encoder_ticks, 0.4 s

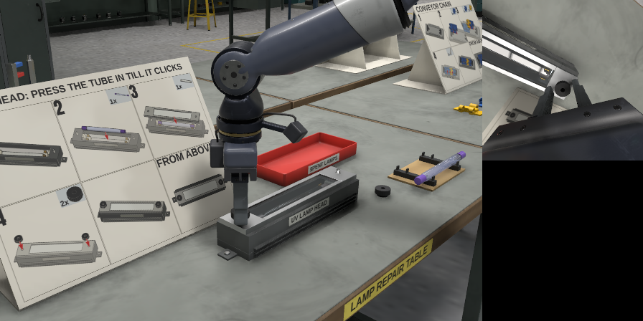R joints 8 49 65 0 66 -12, 604 -78 921, 0 0 -100, -7 100 0, 39. Torso joints 496. Base. Camera 548 700 1316, 7 -93 -37, -100 -7 0
2140,2608,2791,2046,2794,1909,39,496,0,0,2048

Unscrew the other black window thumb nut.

2141,2607,2795,2048,2788,2471,39,496,0,0,2048
